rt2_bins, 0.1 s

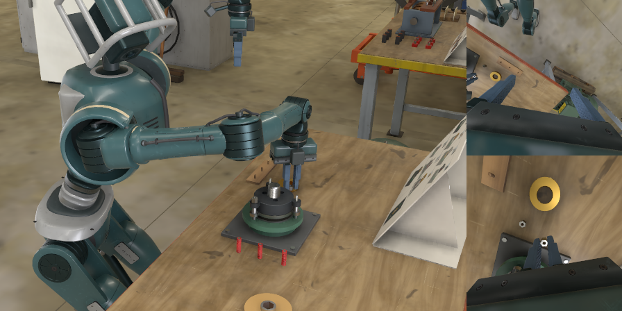R 480 -1 54, 0 0 -100, 97 24 0, 14. L 325 328 295, 0 0 -100, 0 100 0, 110. Base. Camera 371 -1418 822, -3 90 -44, 100 4 2

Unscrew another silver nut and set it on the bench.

0 129 128 121 128 128 104 255 128 128 128 128 128 128 0 128 128 128
